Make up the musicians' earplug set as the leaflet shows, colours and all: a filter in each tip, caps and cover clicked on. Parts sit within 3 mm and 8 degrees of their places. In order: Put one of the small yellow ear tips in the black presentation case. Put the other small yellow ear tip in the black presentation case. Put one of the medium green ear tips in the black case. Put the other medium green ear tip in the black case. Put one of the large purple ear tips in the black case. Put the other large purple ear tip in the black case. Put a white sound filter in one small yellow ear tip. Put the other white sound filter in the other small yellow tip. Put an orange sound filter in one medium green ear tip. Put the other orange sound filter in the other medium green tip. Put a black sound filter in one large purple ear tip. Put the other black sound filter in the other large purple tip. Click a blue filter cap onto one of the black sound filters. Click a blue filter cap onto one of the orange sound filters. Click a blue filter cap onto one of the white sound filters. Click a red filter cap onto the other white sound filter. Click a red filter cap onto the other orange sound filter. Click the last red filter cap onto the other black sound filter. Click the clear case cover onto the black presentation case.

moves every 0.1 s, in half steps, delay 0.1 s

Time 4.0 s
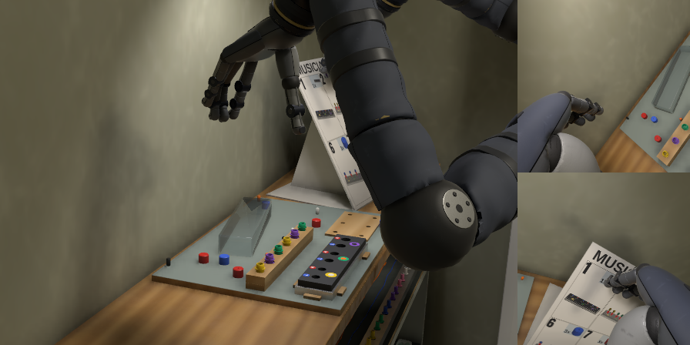C516 R545549604500600500427500568096t515488623i521606624m504606625r487607622l472604602e627524631 L503549492500600500573500432096t515512623i521394624m504394625r487393622l472396602e544563433

hold
E490499
E465497
E431495
E402493
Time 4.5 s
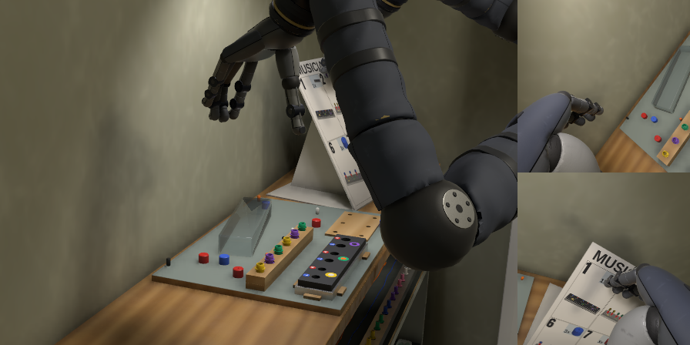C516 R545549604500600500427500568096t515488623i521606624m504606625r487607622l472604602e627524631 L503549492500600500573500432096t515512623i521394624m504394625r487393622l472396602e544563433

E387492
E391492
E413493
E447496
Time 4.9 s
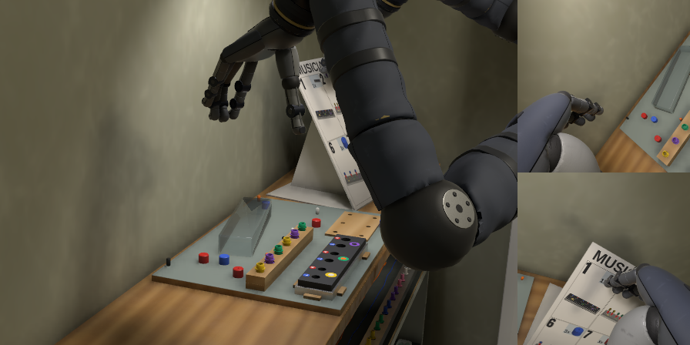C516 R545549604500600500427500568096t515488623i521606624m504606625r487607622l472604602e627524631 L503549492500600500573500432096t515512623i521394624m504394625r487393622l472396602e544563433

hold
hold
hold
hold
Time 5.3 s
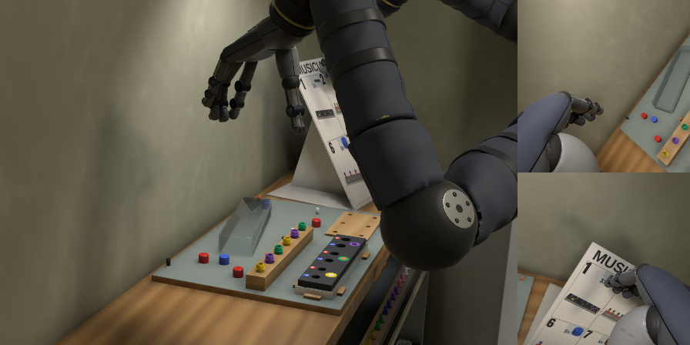C516 R545549604500600500427500568096t515488623i521606624m504606625r487607622l472604602e627524631 L503549492500600500573500432096t515512623i521394624m504394625r487393622l472396602e544563433

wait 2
E503500
E520502
E550505
E583509
E610512
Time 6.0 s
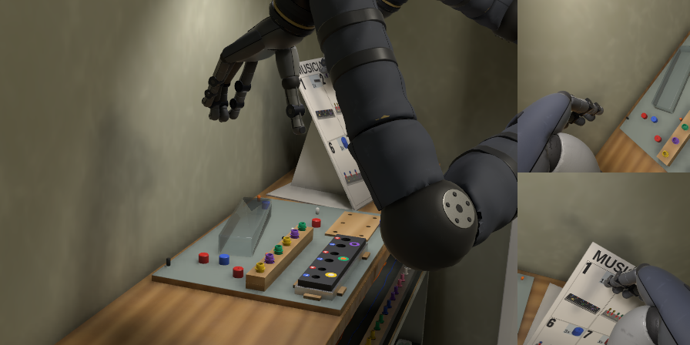C516 R545549604500600500427500568096t515488623i521606624m504606625r487607622l472604602e627524631 L503549492500600500573500432096t515512623i521394624m504394625r487393622l472396602e544563433

E623513
E621513
E602511
E569507
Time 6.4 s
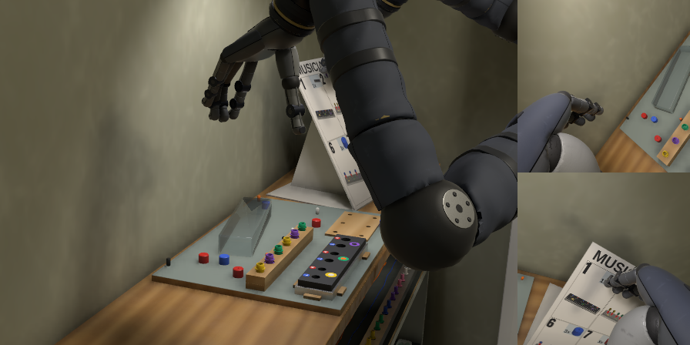C516 R545549604500600500427500568096t515488623i521606624m504606625r487607622l472604602e627524631 L503549492500600500573500432096t515512623i521394624m504394625r487393622l472396602e544563433

hold
hold
hold
hold
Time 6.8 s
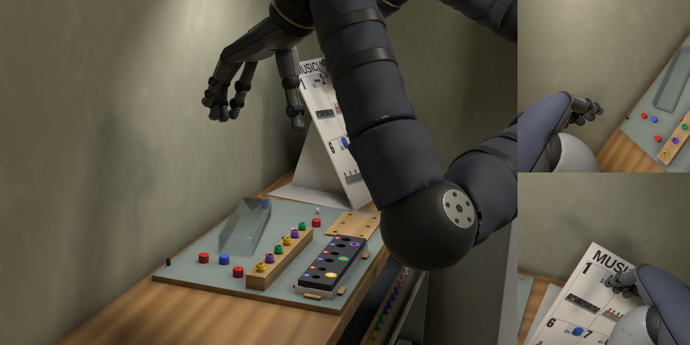C516 R545549604500600500427500568096t515488623i521606624m504606625r487607622l472604602e627524631 L503549492500600500573500432096t515512623i521394624m504394625r487393622l472396602e544563433

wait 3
Lm500502500
Li498500500m500519499r500511501l500502501
Li496500500m500544485r500542494l502524507
Li495500500m501556462r502564467l506554496
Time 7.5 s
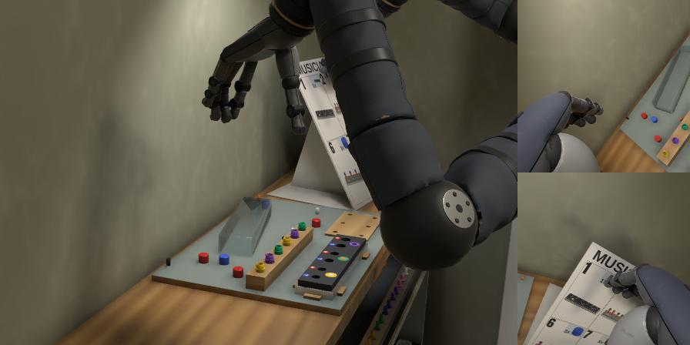C516 R545549604500600500427500568096t515488623i521606624m504606625r487607622l472604602e627524631 L503549492500600500573500432096t515512623i520394624m504405625r487400622l472397603e544563433

Lm502542456r503552448l507562468
Li498500500m502519468r502524454l504539454
Lr501504475l502512462
Lm501502493
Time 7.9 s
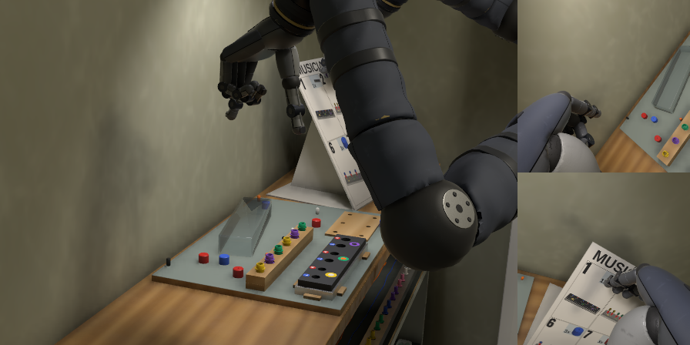C516 R545549604500600500427500568096t515488623i521606624m504606625r487607622l472604602e627524631 L503549492500600500573500432071t515512623i516396624m506456580r490460571l478462570e544563433

Lt500499500i499501500m500500495r500500497
L500506502500504500500t500496501i500504501r500500498l500500498
L500516504500508500500t500484504i500516504m500500497r500500497l500500497
L500524506500514500500t500493502i500507502m500500499r500500499l500500499
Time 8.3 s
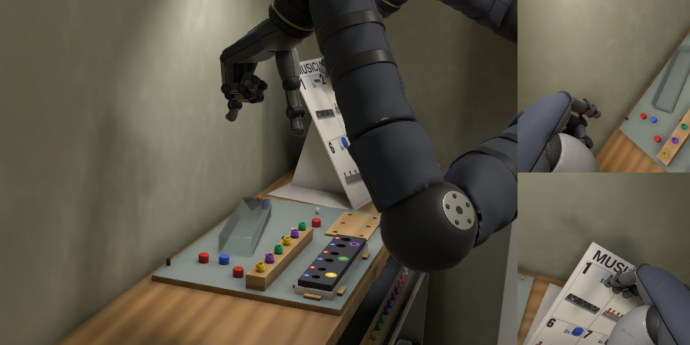C516 R545549604500600500427500568096t515488623i521606624m504606625r487607622l472604602e627524631 L503550492500600500572500430068t515510624i515398625m506456574r490460566l479461560e544564433

L500530508500518500500t500499500i500501500m500500501
L500536508500520500500t500502498i500499498m500500501
L502540510500522500500t500499499i500501499
L500542512500524500500t500493500i500503500
